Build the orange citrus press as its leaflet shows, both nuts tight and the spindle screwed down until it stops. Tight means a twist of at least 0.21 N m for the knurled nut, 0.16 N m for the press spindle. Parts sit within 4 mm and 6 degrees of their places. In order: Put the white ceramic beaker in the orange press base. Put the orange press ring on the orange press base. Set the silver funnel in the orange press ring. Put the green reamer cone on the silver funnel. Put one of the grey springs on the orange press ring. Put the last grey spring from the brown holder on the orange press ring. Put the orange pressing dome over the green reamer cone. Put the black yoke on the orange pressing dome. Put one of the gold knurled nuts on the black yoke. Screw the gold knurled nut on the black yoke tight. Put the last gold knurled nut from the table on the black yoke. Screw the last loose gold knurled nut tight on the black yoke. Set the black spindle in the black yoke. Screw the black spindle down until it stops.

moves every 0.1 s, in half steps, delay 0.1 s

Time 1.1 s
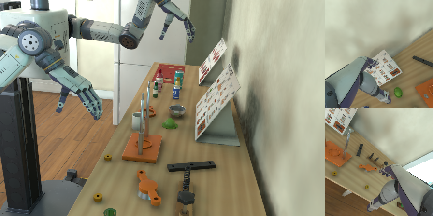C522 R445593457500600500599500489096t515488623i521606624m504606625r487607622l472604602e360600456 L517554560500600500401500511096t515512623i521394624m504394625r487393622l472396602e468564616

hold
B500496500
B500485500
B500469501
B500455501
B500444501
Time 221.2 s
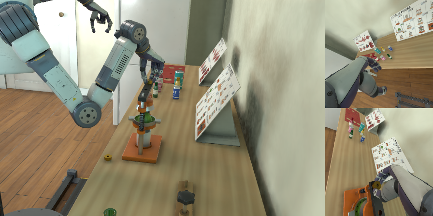C522 R493593542500600500569500572018t515529624i524563625m506562625r490540562l479540556e440611497 L426565649500600501410500457052t515487624i524420625m507420625r490460566l479461560e327535665

R501498498500494500500t500498500i499503500m500503500r500500502
R501500498500486500500t500496500i500504500m500504500e513496480
R501500498500476500500t500493500i500508500m500509500r500500501l500500501e524492460
R498500499500464500500t500492500i500508500m500509500r500500502l500500502e534486440
R498498499500460500500t500496500i500506500m500506500e537482437
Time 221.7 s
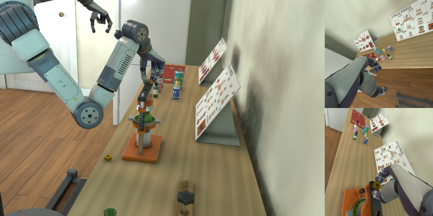C522 R493593542501600500561500579031t515523624i524569625m506569625r491540563l479540557e442611494 L426565649500600500410500457052t515487624i524420625m507420625r490460566l479461560e327535665

R498498499502460501500i500502500r500500502e532482449
R500500500500470503500m501500500
R499500502502480501500l500499501
R499500502500490500500
hold
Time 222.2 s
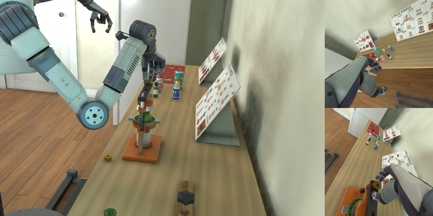C522 R492592542500600500539500592038t515521624i524573625m507573625r491540566l478539559e448607485 L427565649500600501410500457052t515487624i524420625m507420625r490460566l479461560e327536665

hold
hold
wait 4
Rt500504500i500496500m500495500
R502502501500502500500
R502502501500504500500t500504500i500496500
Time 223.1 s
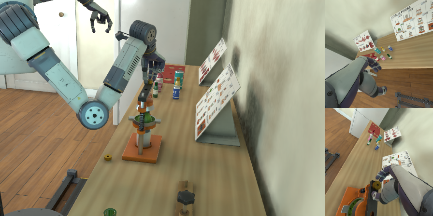C522 R492592542500600500538500592036t515521624i524572625m507572625r491540566l478539560e448607485 L426565649500600501410500457052t515487624i524420625m507420625r490460566l479461560e327536665

R502502501500506500500t500503500i500496500m500495500
R500500500500508500500t500503500i500496500
R500500500500514500500t500503500i500496500m500495500
R500500500500530500500t500503500i500496500m500495500e485508513
R500500500500544500500t500499500i500496500m499500500e467518548
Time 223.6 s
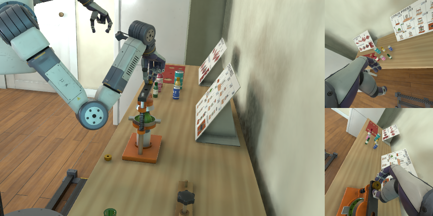C522 R493593542500600500544500590024t515526624i524566625m507565625r491540566l478539560e448608485 L427565649500600501410500457052t515487624i524420625m507420625r490460566l479461560e327536665

R500500500500552500500i500498500m500501500e452524581
R498502499500542500500t501511498i499496499m499494498r499500499l501501499e455518577
Rt502522494i498491497m500488496r500500497l501500497
Rt502523493i498490497m499487495
Rt502520494m500489495r500500497l501500497
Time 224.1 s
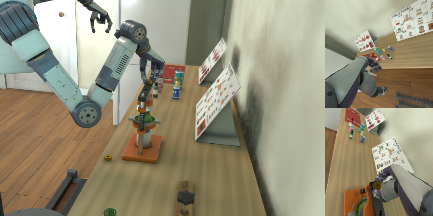C522 R492593542500600500569500572020t515529624i524563625m506564626r490540565l479539559e439611497 L426565650500600500410500457052t515487624i524420625m507420625r490460566l479461560e327535665

R501500498t502521493i498489496m499487495r500500497l501500497
Rt502523492i498487496m500486495
Rt501512496i499493498m500493497r500500499l500500499
R501500498500498500500t500501500i500501500m500501500r500500502l500500502
R501498498500488500500t500498500i500503500m500503500r500500502l500500502
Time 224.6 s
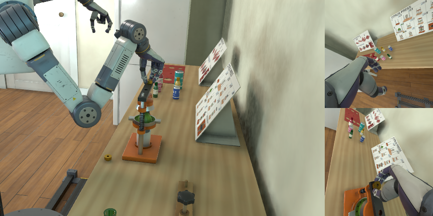C522 R492593542500600500569500572019t515529624i525563625m506563626r491540561l479539555e439611497 L426565649500600500410500457052t515487624i524420625m507420625r490460566l479461560e327535665

R500498500500474500500t500496500i500505500m500504500e518494476
R502498501500450500500t500492500i500509500m500509500r500500501l500500501e540484442
R502500501500422500500t500492500i499509500m500509499r500500502l500500502e560470410
R500500500500400500500t500495500i499505500m500506500e572452399
R500500500502386501500l500500502e581430393
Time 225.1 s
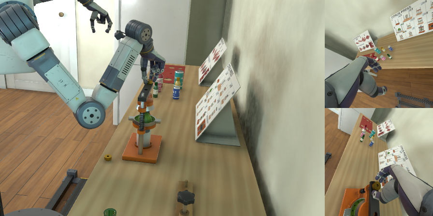C522 R493593542501600499546500589035t515522624i524572625m506572625r491540563l479539557e446608489 L426565649500600500410500457052t515487624i524420625m507420625r490460566l479461560e327535665

R499500502500380503500r499500502e586408403
R500500500500378503500e587392421
R500500500500378503500m500499500e581384452
R500500500503378502500e573382481
R500500500503378502500e567382509
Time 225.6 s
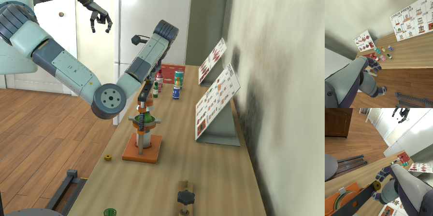C522 R492593542501600498454502589039t515520624i524573625m506574626r490540566l479539559e466588469 L426565649500600501410500457052t515487624i524420625m507420625r490460566l479461560e327535665

R503500500502378504500e556384529
R503498500500386503500e546392541
R503498500499404502500e534408544
R500498500500432500500e520436533
R498498499500466500500
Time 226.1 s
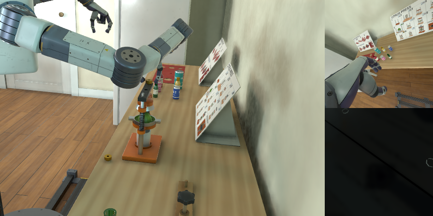C522 R493593542500600499401500516039t515520624i524573625m506573626r490540566l479539559e478562475 L427565649500600501410500457052t515487624i524420625m507420625r490460566l479461560e327535665

hold
R501502498
hold
hold
R499500502
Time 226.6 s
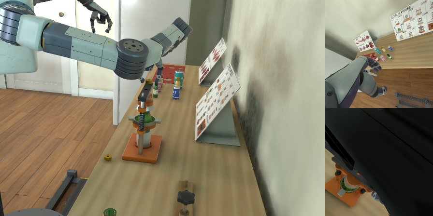C522 R493593542500600500400500501039t515520624i524573625m506573626r490540566l479539559e479558478 L427565649500600501410500457052t515487624i524420625m507420625r490460566l479461560e327535665

hold
hold
hold
Rt500505500i500495500m500495500
Re502490497
R500500500500504500500i500495500m500495500
